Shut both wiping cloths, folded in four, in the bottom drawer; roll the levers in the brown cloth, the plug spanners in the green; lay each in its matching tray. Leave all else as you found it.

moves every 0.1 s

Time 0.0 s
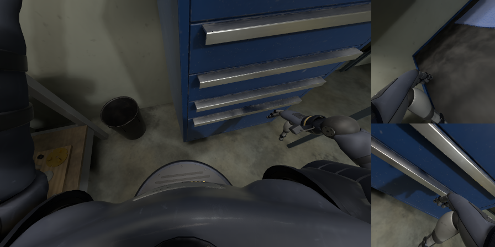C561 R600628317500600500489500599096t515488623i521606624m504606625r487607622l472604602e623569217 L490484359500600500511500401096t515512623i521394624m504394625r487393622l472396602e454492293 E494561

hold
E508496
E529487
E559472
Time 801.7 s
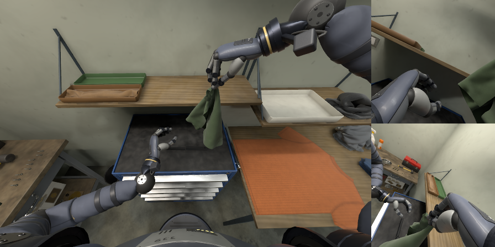C548 R516548334476597508408475531000t513542624i522547625m503552626r487547621l473549609e614535286 L478613335570524567557539427031t515476625i521430626m504430625r488430621l473428609e386613252 E500549

hold
hold
hold
hold
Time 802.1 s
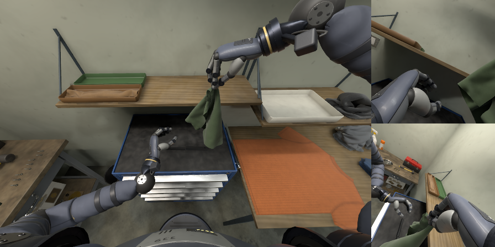C548 R516548334476597508408475531000t513542624i522547625m503552626r487547621l473549609e614535286 L478613335570524567557539427031t515476625i521430626m504430625r488430621l473428609e386613252 E500549

hold
hold
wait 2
Le503504493
Le510512479
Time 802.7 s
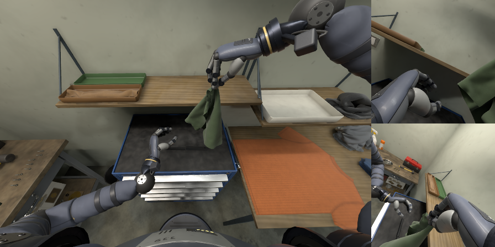C548 R516548334476597508408475531000t513542624i522547625m503552626r487547621l473549609e614535286 L478613336570524567557539427031t515476625i521430626m504430625r488430621l473428609e387613251 E500549

Le517517469
Le522518466
Le525518465
Le528517466
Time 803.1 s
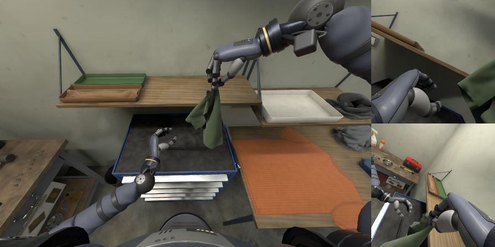C548 R516548334476597508408475531000t513542624i522547625m503552626r487547621l473549609e614535286 L478613336570525567556539427031t515476625i521430626m504430625r488430621l473428609e395621238 E500549

Le531515467
Le534513469
Le535511471
L500500499e536509474
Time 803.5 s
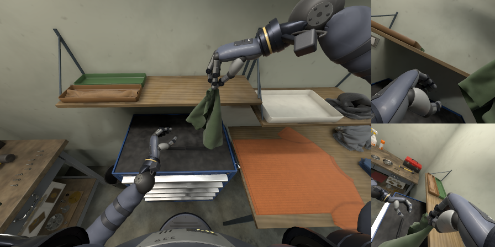C548 R516548334476597508408475531000t513542624i522547625m503552626r487547621l473549609e614535286 L478613336570525567556539427031t515476625i521430626m504430625r488430621l473428609e409627224 E500549

R500499500 Le535506477
Le533504481
Le530502484
Le527501487
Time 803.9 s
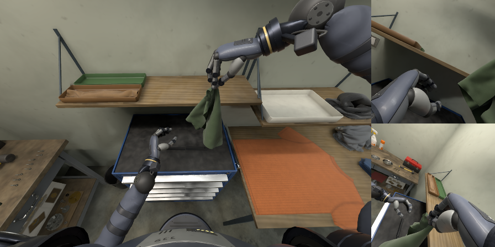C548 R516548334476597508408475531000t513542624i522547625m503552626r487547621l473549609e614535286 L478613335570525567556539427031t515476625i521430626m504430625r488430621l473428609e423629216 E500549

Le523501490
L500503500
L500507499500502500500
R498500500500499500500 L500511498501504500500
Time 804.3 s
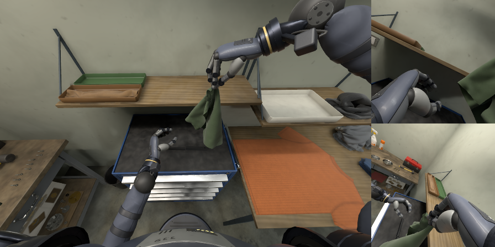C548 R516548334476597508408475531000t513542624i522547625m503552626r487547621l473549609e613535286 L478615335571524567556539427031t515476625i521430626m504430625r488430621l473428609e428629213 E500549

R495500500500498500500 L499515497501505499500
R492500500500497500500 L500517497500506499500
R490500500501497499500 L501518497500507499500
R488500499501497499500 L502518497501507499500
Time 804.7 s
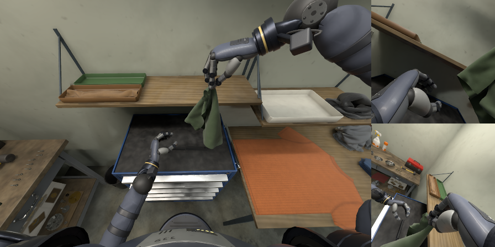C548 R513548334476597507407475527000t513542624i522547625m503552626r487547621l473549609e612535289 L479622334576523560549539422031t515476625i521430626m504430625r488430621l473428609e425628212 E500549

R487500499501496499500 L503518497501507499500
R486500499501495500500 L505517497501507499500
R486500499501495500500 L506516497501507500500
R486500499501496499500 L507514497501507500500
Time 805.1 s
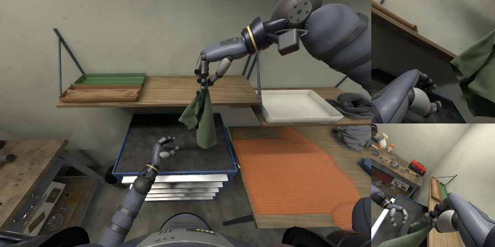C548 R508548334477597507405476521000t513542624i522547625m503552626r487547621l473549609e608535293 L480628332582521553543540419031t515476625i521430626m504430625r488430621l473428609e423628214 E500549

R487500499501496499500 L508512497500506499500
R486500499501496499500 L507510497500505499500
R487500499501495499500 L505507498500504500500
R486500499501495499500 L503504499500503500500
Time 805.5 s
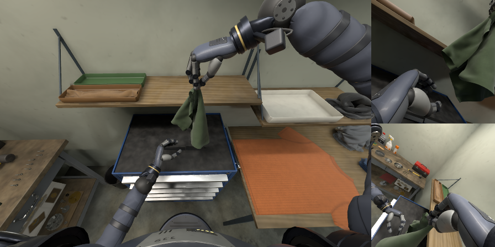C548 R502548333478597507404477515000t513542624i522547625m503552626r487547621l473549609e603534297 L484633331586520546536540416031t515476625i521430626m504430625r488430621l473428609e421628216 E500549

R486500500500496500500e489496508
R487500501500496500500
R488500500501496499500
R490500500501497499500
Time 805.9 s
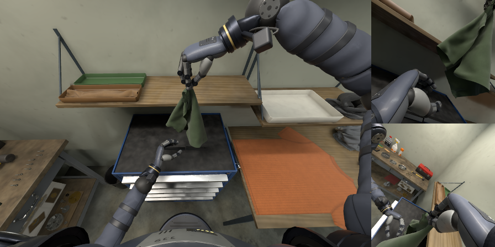C548 R496548333478597506403478508000t513542624i522547625m503552626r487547621l473549609e598533300 L484634331587520545535540415031t515476625i521430626m504430625r488430621l473428609e421628216 E500549

R493499500501498500500
R496499500
R499500500500499500500
hold
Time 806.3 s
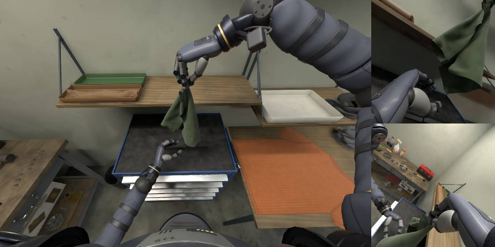C548 R494548333479597506403478505000t513542624i522547625m503552626r487547621l473549609e596533302 L484634331587520545535540415031t515476625i521430626m504430625r488430621l473428609e421628216 E500549

hold
hold
L500500500
hold
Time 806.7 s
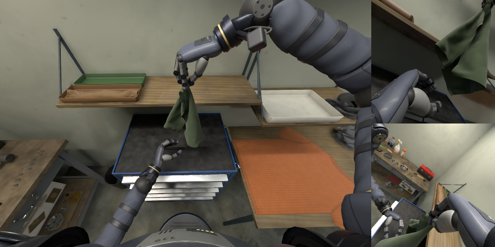C548 R494548333479597506403478505000t513542624i522547625m503552626r487547621l473549609e596533302 L484634331587520545535540415031t515476625i521430626m504430625r488430621l473428609e421628216 E500549

hold
hold
hold
hold
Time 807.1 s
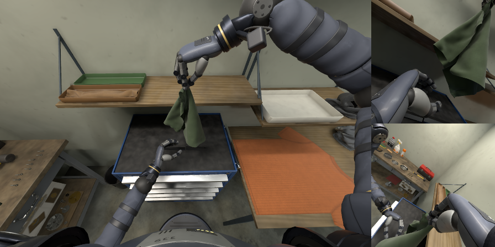C548 R494548333479597506403478505000t513542624i522547625m503552626r487547621l473549609e596533302 L484634331587520545535540415031t515476625i521430626m504430625r488430621l473428609e421628216 E500549

hold
hold
hold
hold
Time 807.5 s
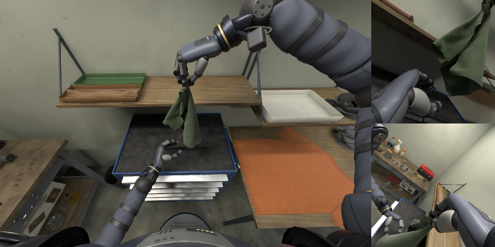C548 R494548333479597506403478505000t513542624i522547625m503552626r487547621l473549609e596533302 L484634331587520545535540415031t515476625i521430626m504430625r488430621l473428609e421628216 E500549

hold
hold
hold
hold
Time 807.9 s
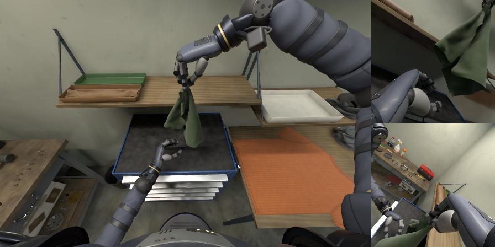C548 R494548333479597506403478505000t513542624i522547625m503552626r487547621l473549609e596533302 L484634331587520545535540415031t515476625i521430626m504430625r488430621l473428609e421628216 E500549

hold
hold
hold
hold
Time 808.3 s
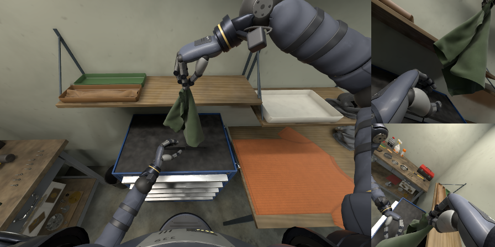C548 R494548333479597506403478505000t513542624i522547625m503552626r487547621l473549609e596533302 L484634331587520545535540415031t515476625i521430626m504430625r488430621l473428609e421628216 E500549

hold
hold
hold
hold
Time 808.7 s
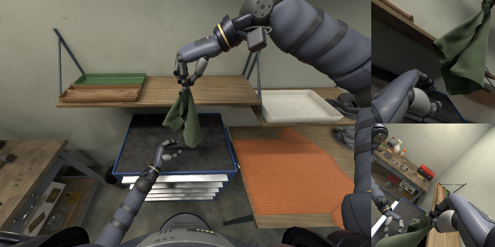C548 R494548333479597506403478505000t513542624i522547625m503552626r487547621l473549609e596533302 L484634331587520545535540415031t515476625i521430626m504430625r488430621l473428609e421628216 E500549

hold
hold
hold
hold
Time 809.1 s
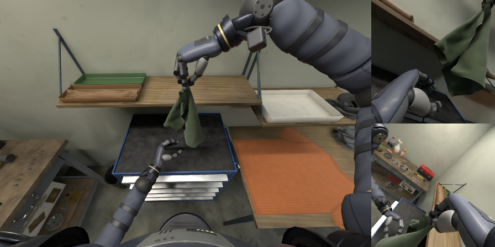C548 R494548333479597506403478505000t513542624i522547625m503552626r487547621l473549609e596533302 L484634331587520545535540415031t515476625i521430626m504430625r488430621l473428609e421628216 E500549

hold
hold
hold
hold
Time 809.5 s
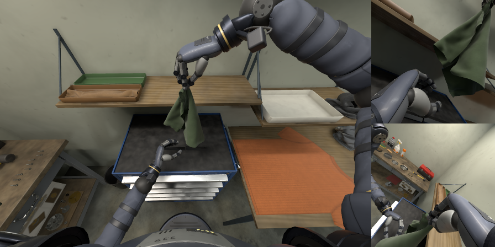C548 R494548333479597506403478505000t513542624i522547625m503552626r487547621l473549609e596533302 L484634331587520545535540415031t515476625i521430626m504430625r488430621l473428609e421628216 E500549

hold
hold
hold
hold
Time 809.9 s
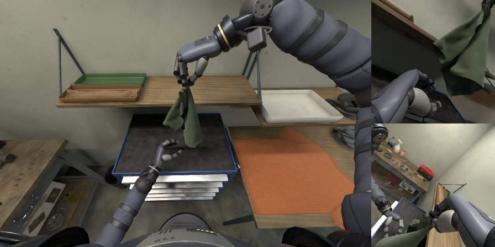C548 R494548333479597506403478505000t513542624i522547625m503552626r487547621l473549609e596533302 L484634331587520545535540415031t515476625i521430626m504430625r488430621l473428609e421628216 E500549

hold
hold
hold
hold
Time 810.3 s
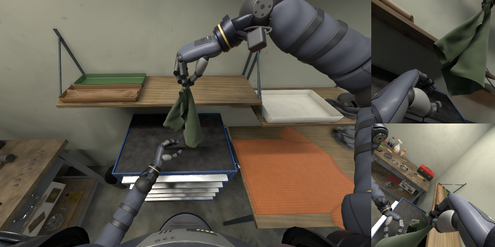C548 R494548333479597506403478505000t513542624i522547625m503552626r487547621l473549609e596533302 L484634331587520545535540415031t515476625i521430626m504430625r488430621l473428609e421628216 E500549

hold
hold
hold
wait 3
L502502501500501500500t500505500i500496500m500496500r500496500l500496500
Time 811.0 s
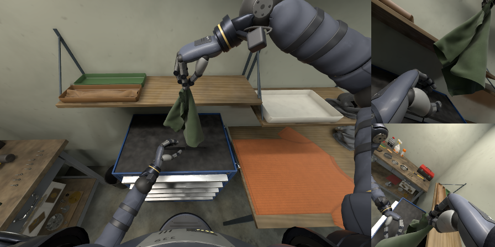C548 R494548333479597506403478505000t513542624i522547625m503552626r487547621l473549609e596533302 L484634331587520545534540415031t515476625i521430626m504430625r488429621l473428609e421628216 E500549

L504505503500502499500t500508500i500493500m500492500r500492500l500493500
L506507506499503499500l500493500
L508508509499504499500
L510509510498505499500
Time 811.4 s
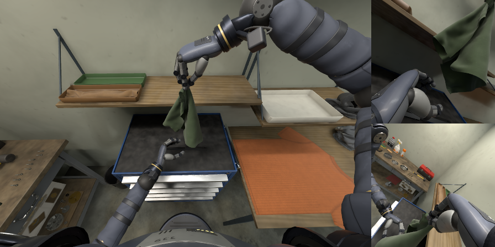C548 R494548333479597506403478505000t513542624i522547625m503552626r487547621l473549609e596533302 L487637334590519540531538413046t515483625i521423626m504422625r488422621l473420609e420629221 E500549

L512509511498505498500
L513507511498505498500
L513505511498506498500
L513503511498505499500
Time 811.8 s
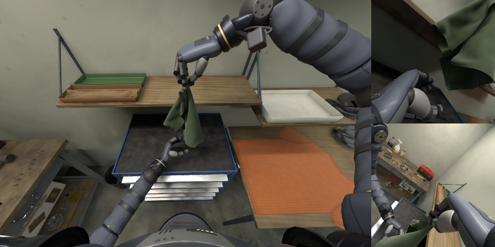C548 R494548333479597506403478505000t513542624i522547625m503552626r487547621l473549609e596533302 L493640338593517532524535409046t515484625i521423626m504422625r488422621l473420609e419630230 E500549

L514501512499505499500
L515500512499504499500
L514499512499504499500
L515499510498504498500
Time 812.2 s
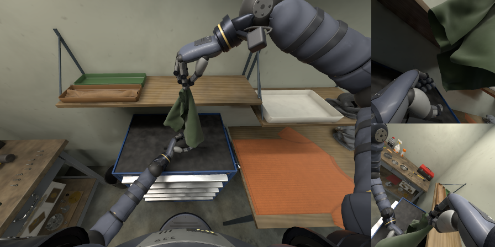C548 R494548333479597506403478505000t513542624i522547625m503552626r487547621l473549609e596533302 L499640342595516526520533408046t515484625i521423626m504422625r488422621l473420609e420630240 E500549

L513498509498504498500
L510492507499503499500
L506486504
L503483501
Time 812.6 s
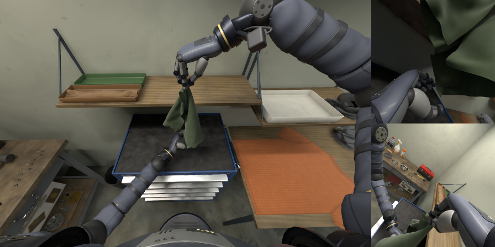C548 R494548333479597506403478505000t513542624i522547625m503552626r487547621l473549609e596533302 L504636345596515522517531406046t515484625i521423626m504422625r488422621l473420609e419630246 E500549

L501485500
L500487500
L501490500
L501495500
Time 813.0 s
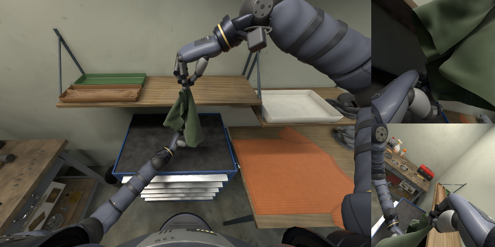C548 R494548333479597506403478505000t513542624i522547625m503552626r487547621l473549609e596533302 L504631345596515522517531406046t515484625i521423626m504422625r488422621l473420609e416629248 E500549

L500498500
hold
hold
L500498500
L501496501
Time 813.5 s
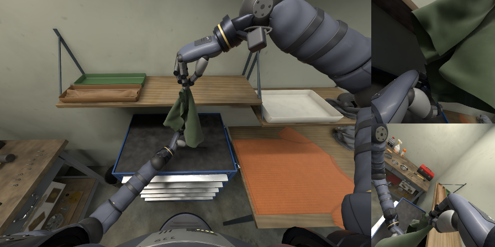C548 R494548333479597506403478505000t513542624i522547625m503552626r487547621l473549609e596533302 L504630345596515522517531406046t515484625i521423626m504422625r488422621l473420609e415629248 E500549

L502495502
L502496502
hold
L501499500
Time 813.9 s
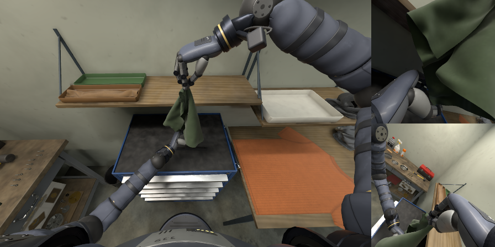C548 R494548333479597506403478505000t513542624i522547625m503552626r487547621l473549609e596533302 L505629346596515522517531406046t515484625i521423626m504422625r488422621l473420609e415628250 E500549

hold
hold
Lt500494500i500506500m500504500r500504500l500505500
Lt500493500m500505500r500505500l500506500
Li500506500m500505500r500505500l500506500
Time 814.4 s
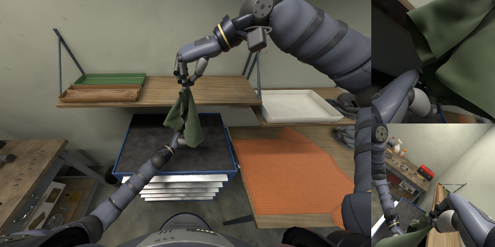C548 R494548333479597506403478505000t513542624i522547625m503552626r487547621l473549609e596533302 L505629346596515522517531406036t515478625i521428626m504426625r488426621l473425609e415628250 E500549

Lt500495500i500507500m500505500r500505500l500505500
Lt500495500i500507500m500505500r500505500l500505500
Lt500495500i500507500m500505500r500505500l500505500
Lt500495500i500507500m500505500r500505500l500505500
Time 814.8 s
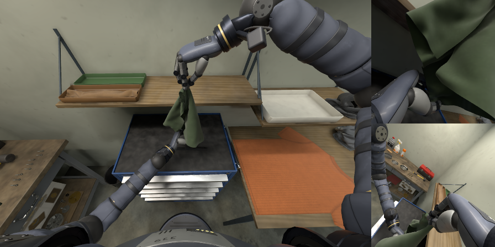C548 R494548333479597506403478505000t513542624i522547625m503552626r487547621l473549609e596533302 L505629346596515522517531406024t515473625i521436626m504432625r488432621l473431609e415628250 E500549

Lt500495500i500507500m500505500r500505500l500505500
Lt500495500i500507500m500505500r500505500l500505500
Lt500495500i500507500m500505500r500505500l500505500
Lt500495500i500507500m500505500r500505500l500505500
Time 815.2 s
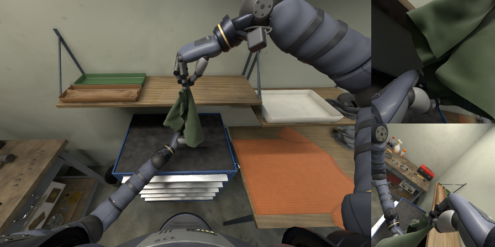C548 R494548333479597506403478505000t513542624i522547625m503552626r487547621l473549609e596533302 L505629346596515522517531406010t515467625i521445626m504438626r488438621l472438609e415628250 E500549

Lt500495500i500506499m500505500r500505500l500505500
Lt500494500m500505500r500505500l500505500
Lt499494500i500506499m500505500r500505500l500505500
Lt500494500m500505500r500505500l500505500
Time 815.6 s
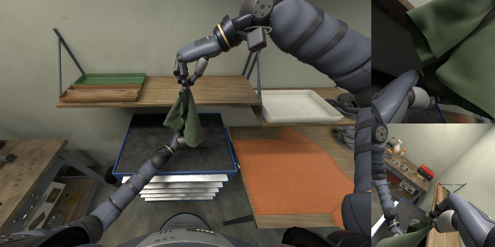C548 R494548333479597506403478505000t513542624i522547625m503552626r487547621l473549609e596533302 L505629346596515522517531406001t515462626i521449626m504445626r488444622l472444609e415628250 E500549

Lt500492499m500506500r500505500l500505500
Lt500493499i500503499m500506500r500505500l500505500
Lt500496498m500506499r500505500l501505500
Lt501490497i499505498m500502499r500505500
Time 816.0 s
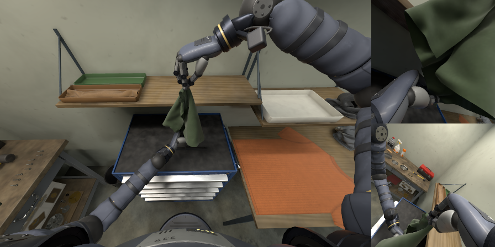C548 R494548333479597506403478505000t513542624i522547625m503552626r487547621l473549609e596533302 L505629346596515522517531406000t514462626i522449626m504450626r487450622l472449609e415628250 E500549

Lt502481493i499510496m500503497
Lt503472490i498513495m500505497
Lt504470488i498514494
Lm501506497
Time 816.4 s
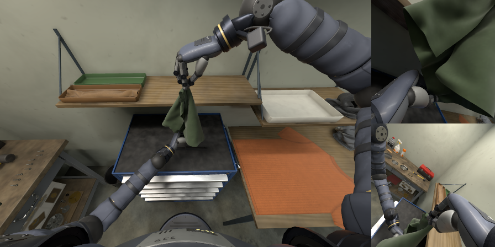C548 R494548333479597506403478505000t513542624i522547625m503552626r487547621l473549609e596533302 L505629346596515522517531406000t512459625i520450625m503449626r487453622l473451609e415628250 E500549

hold
hold
Lt505474489
hold
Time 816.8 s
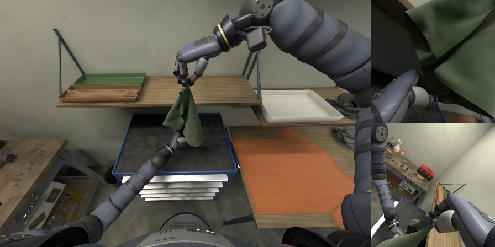C548 R494548333479597506403478505000t513542624i522547625m503552626r487547621l473549609e596533302 L505629346596515522517531406000t512458625i520450626m505449626r487453622l473451609e415628250 E500549

hold
hold
hold
hold
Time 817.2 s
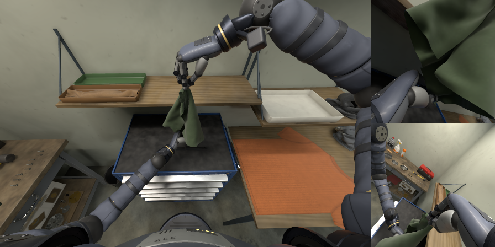C548 R494548333479597506403478505000t513542624i522547625m503552626r487547621l473549609e596533302 L505629346596515522517531406000t512458625i520450626m505449626r487453622l473451609e415628250 E500549

hold
hold
hold
hold
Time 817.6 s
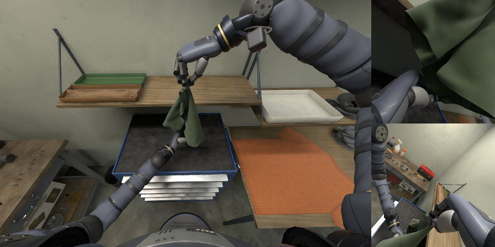C548 R494548333479597506403478505000t513542624i522547625m503552626r487547621l473549609e596533302 L505629346596515522517531406000t512458625i520450626m505449626r487453622l473451609e415628250 E500549

hold
hold
hold
hold
hold
